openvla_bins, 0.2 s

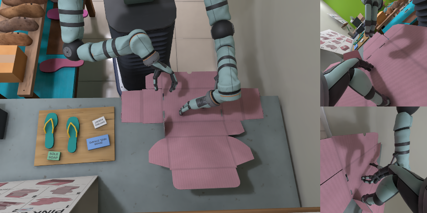R 17 -71 982, -3 93 36, 100 2 3, 44, tips 13 9 104, 17 67 106, 4 64 105. L 134 11 1030, -6 35 94, 97 -21 14, 81, tips 13 7 103, 18 -89 104, 3 -90 105. Base. Camera 981, 4 -34 -94

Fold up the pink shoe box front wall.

129 100 147 121 129 128 153 128 128 128 129 128 128 127 130 128 128 128 128 128 128 128 255 128 128 128 128 128 128 128 128 128 128 128 128
